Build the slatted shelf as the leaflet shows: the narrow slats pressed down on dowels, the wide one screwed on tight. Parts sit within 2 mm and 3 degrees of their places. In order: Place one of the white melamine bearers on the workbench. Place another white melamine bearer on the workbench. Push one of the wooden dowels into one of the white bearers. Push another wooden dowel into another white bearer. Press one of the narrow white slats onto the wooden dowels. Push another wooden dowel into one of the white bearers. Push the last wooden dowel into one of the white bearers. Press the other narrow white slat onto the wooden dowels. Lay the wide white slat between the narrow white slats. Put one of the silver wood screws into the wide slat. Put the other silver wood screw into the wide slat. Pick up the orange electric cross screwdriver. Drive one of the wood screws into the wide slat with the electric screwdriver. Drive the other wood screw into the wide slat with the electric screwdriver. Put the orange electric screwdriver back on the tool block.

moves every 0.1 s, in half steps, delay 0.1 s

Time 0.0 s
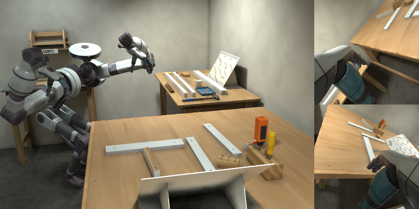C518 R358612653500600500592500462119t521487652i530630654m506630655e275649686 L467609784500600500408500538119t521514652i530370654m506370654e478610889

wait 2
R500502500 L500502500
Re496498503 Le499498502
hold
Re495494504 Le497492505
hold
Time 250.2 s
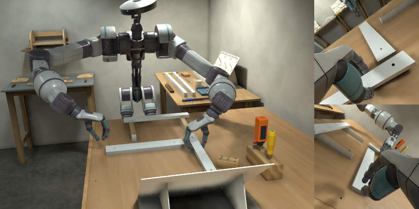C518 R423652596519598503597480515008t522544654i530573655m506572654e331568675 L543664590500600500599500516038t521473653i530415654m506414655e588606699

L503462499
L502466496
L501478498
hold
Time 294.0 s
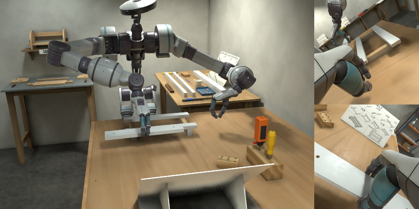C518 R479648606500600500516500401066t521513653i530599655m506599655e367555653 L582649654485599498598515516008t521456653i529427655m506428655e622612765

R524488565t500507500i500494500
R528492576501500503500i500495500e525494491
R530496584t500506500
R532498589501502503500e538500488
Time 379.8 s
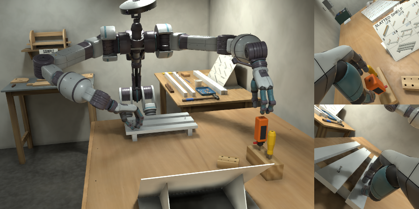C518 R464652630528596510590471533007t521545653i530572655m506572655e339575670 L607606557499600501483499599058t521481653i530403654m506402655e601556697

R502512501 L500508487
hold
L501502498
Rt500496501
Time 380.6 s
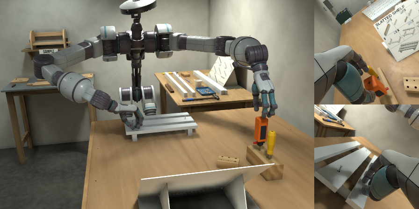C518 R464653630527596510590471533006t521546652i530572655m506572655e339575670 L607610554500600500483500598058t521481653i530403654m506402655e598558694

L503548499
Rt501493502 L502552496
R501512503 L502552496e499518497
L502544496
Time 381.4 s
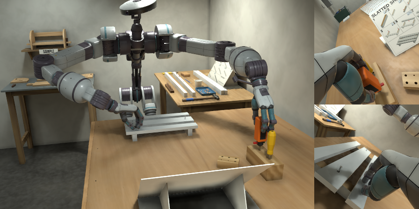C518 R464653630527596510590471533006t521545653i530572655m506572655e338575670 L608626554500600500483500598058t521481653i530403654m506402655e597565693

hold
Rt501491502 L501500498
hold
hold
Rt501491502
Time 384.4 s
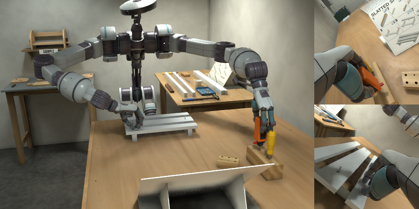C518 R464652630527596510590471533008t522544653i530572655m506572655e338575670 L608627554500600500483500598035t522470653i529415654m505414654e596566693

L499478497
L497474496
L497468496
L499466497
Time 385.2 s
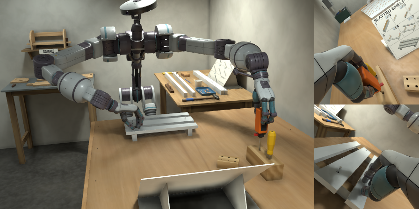C518 R465652630527596510590471533008t522544653i530572655m506572655e338575670 L608616553500600500483500598035t522470653i529415654m505414654e596562692

L500466500
L498468499
L498470499
L498476499
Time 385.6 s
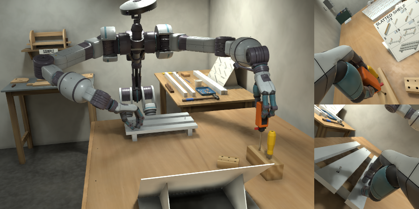C518 R465652630528596510590471533008t522544653i530572655m506572655e338575670 L608609553500600500483500598035t522470653i529415654m505414654e597558693

L498482499
L499490497
hold
hold
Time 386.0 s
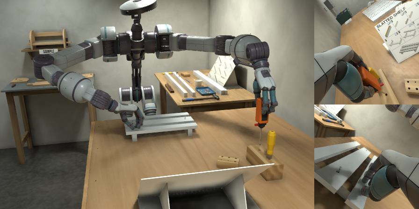C518 R465652630527596510590471533008t522544653i530572655m506572655e338575670 L608605553500600500483500598035t522470653i529415654m505414654e597557692

hold
Rt499489502 L498498499
L497494505
L498488517
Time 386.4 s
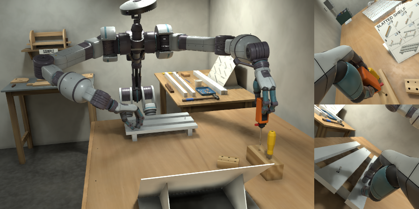C518 R465652630527596510590471533008t522544653i530572655m506572655e338575670 L608605553500600500483500598035t522470653i529415654m505414654e597557692

L497480528500502500500
L494472537e538484540
L486472544500506500500
L476478550502512501500
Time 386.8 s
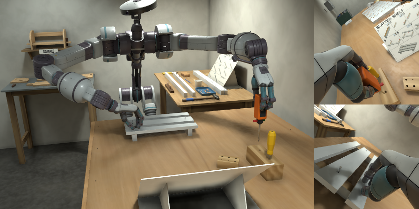C518 R464652630527596510590471533008t522544653i530572655m506572655e338575670 L607602559500600500483500599035t522470653i529415654m505414654e603555698

L465490558502520501500
L457494563501524503500e546500558
L450498573501528503500
L445500582502532501500
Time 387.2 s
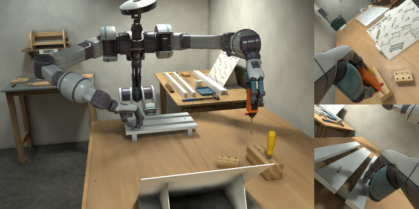C518 R464652630528596510590471533008t521544653i530572655m506572655e338575670 L600599571501600499496501600035t522470653i529415654m505414654e612554710

L440504588502534501500e541508567
L437506589502534501500
L436504586503534504500
L438500587503534504500e527506555
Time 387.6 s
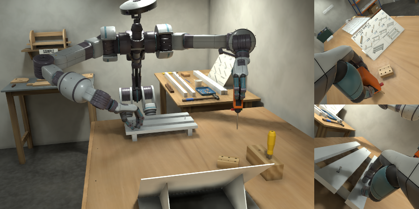C518 R465652630528596510590471533008t522543653i530572655m506572655e339575670 L589599588501600499518501598035t522470653i529415654m505414654e621556724

L439496585504534502500
L439496585504536502500
L441500586504536502500e519504546
Rt499490503 L444498584504534502500
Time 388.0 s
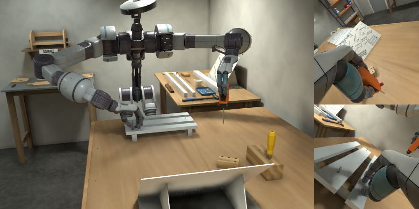C518 R465652630528596510590471533008t521543653i530572655m506572655e339575670 L576599607501600499542500591035t522470653i529415654m505414654e627557735

L444496584501534503500
L442500584503536504500
L439502585504534502500t503460486e511500535
Rt499490502 L437502584504534502500
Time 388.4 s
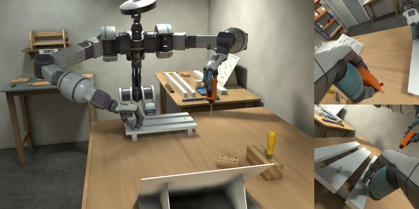C518 R464652630528596510590471533008t521544654i530572655m506572655e338575670 L564599625500600499563501578035t522470653i529415654m505415654e630558745

L438500583502534501500
Rt499490501 L444502584502534501500
L447498583502534501500e507498526
L446498580504532502500
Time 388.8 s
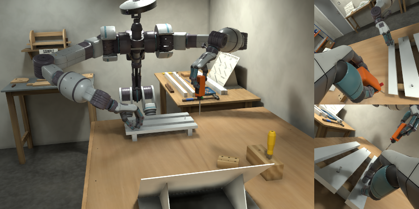C518 R464652630527596510590471533008t521544654i530572655m506572655e339575670 L552599643501600499579500561035t521470653i529415654m505414654e632559752

L445498573504530502500
L448498563504526502500
Rt500490502 L457504552502522501500
L467512541502518501500
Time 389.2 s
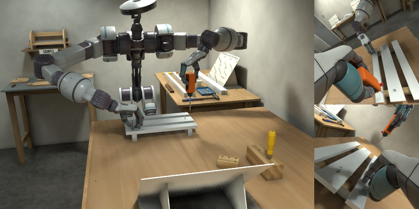C518 R464652630527596510590471533008t521544653i530572655m506572655e338575670 L540599660500600499591500541035t521470653i529415654m505414654e633559756

L479522527502514501500
L489528512e500502500
L497528501
L499522497
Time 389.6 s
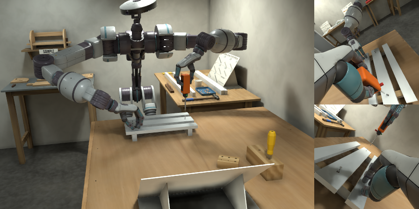C518 R464652630528596510590471533008t521544653i530572655m506572655e338575670 L536603666500600499594500534035t521470653i529415654m505414654e633559757

L499514497
hold
hold
Rt500491502
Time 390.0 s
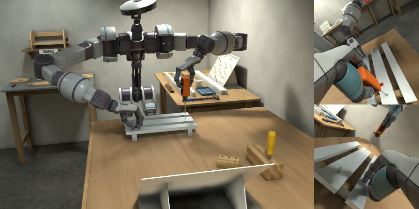C518 R464652630527596510590471533008t521544653i530572655m506572655e338576670 L536606666500600500594500534035t521470653i529415654m505414654e633560757

hold
hold
L500506500
L500510500
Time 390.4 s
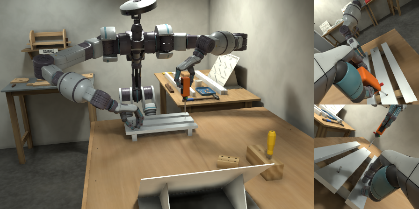C518 R464652630527596510590471533008t521544653i530572655m506572655e338576670 L536606666500600500594500534035t521470653i529415654m505414654e633560757

L503512499
L501508498
hold
hold
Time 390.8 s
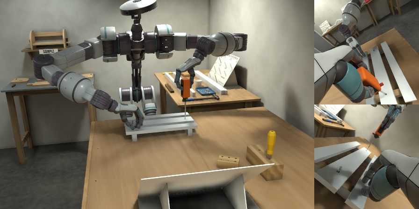C518 R464652630527596510590471533008t521544653i530572655m506572655e338576670 L536609666500600500594500534035t521470653i529415654m505414654e633561757

hold
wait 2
L502500496
Rt500492503 L500502496
L500502496
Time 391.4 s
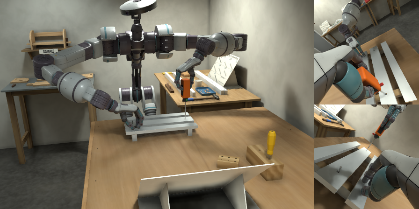C518 R464652630527596510590471533008t521544653i530572655m506572655e338576670 L536609666500600500594500534035t521470653i529415654m505414654e633561757

Rt500492502 L499504497
L501504498
L501506498
Rt500491502
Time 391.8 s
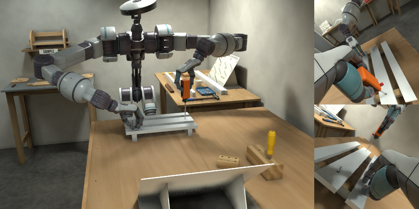C518 R464652630527596510590471533007t522545653i530572655m506572655e338575670 L536610665500600500594500534035t521470653i529415654m505414654e633561757

hold
Rt500490502
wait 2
L498502499
L498504499
L498504499
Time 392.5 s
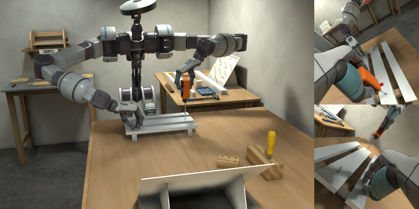C518 R464652630527596510590471533008t521544653i530572655m506572655e338576670 L536610665500600500594500534035t521470653i529415654m505414654e633561757

L498506499
L499508497
Rt500490501 L501510498
L501512498
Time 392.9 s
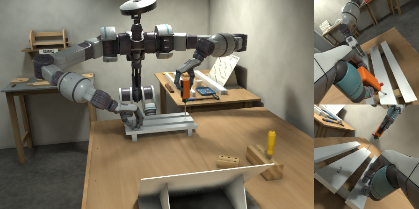C518 R464652630527596510590471533008t521544653i530572655m506572655e338576670 L536610666500600499594500534035t521470653i529415654m505415654e633561757

L501512498
L501514498
hold
hold
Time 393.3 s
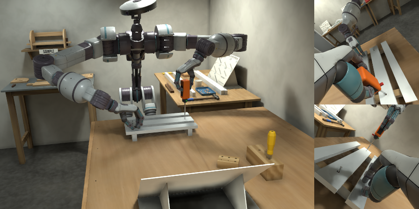C518 R464653630528596510590471533008t521543652i530572655m506572655e338576670 L536610666500600499594500534035t521470653i529415654m505415654e633561757

Rt501491503
hold
Rt501492503
hold
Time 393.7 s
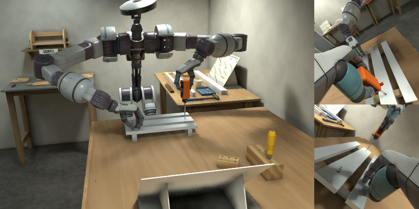C518 R464652630528596510590471533008t521544653i530572655m506572655e338576670 L536610666500600499594500534035t522470653i529415654m505415654e633561757

hold
hold
Lt502460485i501527491
hold
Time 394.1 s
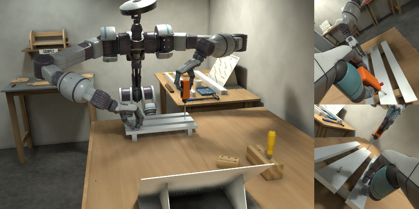C518 R464652630528596510590471533007t521544653i530572655m506572655e338576670 L536611666500600499594500534035t522470653i528415654m505415654e633562757

hold
hold
Rt501491502
hold
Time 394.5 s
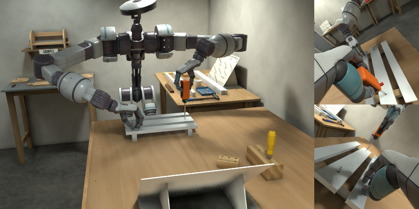C518 R464652630527596510590471533007t521544653i530572655m506572655e338576670 L536611666500600499594500534035t522470653i530415654m506415654e633562757

hold
hold
hold
hold
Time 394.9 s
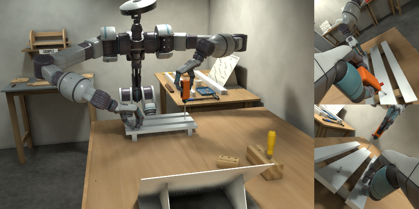C518 R464652630527596510590471533007t521544653i530572655m506572655e338576670 L536611666500600499594500534035t522470653i530415654m506415654e633562757

Rt501490502
Rt501490501
hold
hold
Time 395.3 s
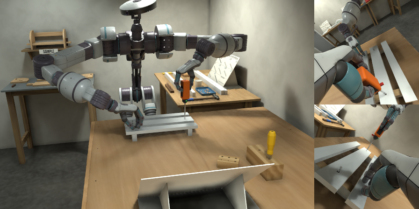C518 R464652630527596510590471533008t521544653i530572655m506572655e338576670 L536611666500600499594500534035t522470653i530415654m506415654e633562757

hold
hold
hold
Rt501491503
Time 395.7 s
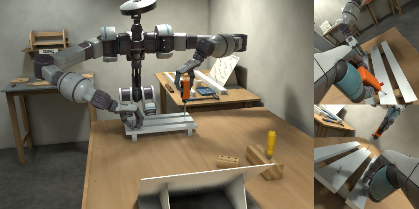C518 R464653630528596510590471533008t521543652i530572655m506572655e338576670 L536611665500600499594500534035t522470653i530415654m506415654e633562757

Rt501492503
hold
hold
hold
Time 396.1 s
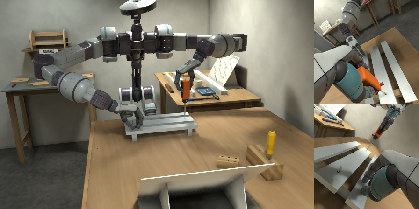C518 R464652630528596510590471533008t521544653i530572655m506572655e338576670 L536611666500600499594500534035t522470653i530415654m506415654e633562757

hold
hold
hold
hold
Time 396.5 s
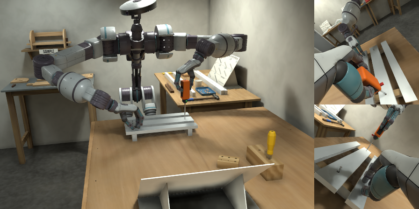C518 R464652630528596510590471533008t521544653i530572655m506572655e338576670 L536611666500600499594500534035t522470653i530415654m506415654e633562757

hold
hold
hold
hold
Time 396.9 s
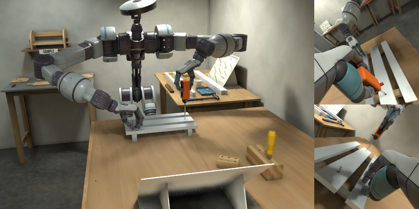C518 R464652630527596510590471533008t521544653i530572655m506572655e338576670 L536611666500600499594500534035t522470653i530415654m506415654e633562757

hold
hold
hold
hold
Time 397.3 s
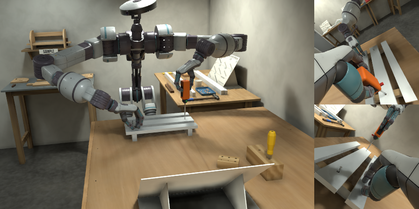C518 R464652630527596510590471533008t521544653i530572655m506572655e338576670 L536611666500600499594500534035t522470653i530415654m505415654e633562757

hold
hold
hold
hold
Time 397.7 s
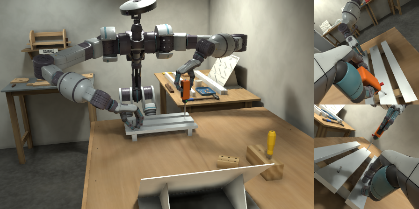C518 R464652630527596510590471533008t521544653i530572655m506572655e338576670 L536611666500600499594500534035t522470653i530415654m505415654e633562757

hold
hold
hold
hold
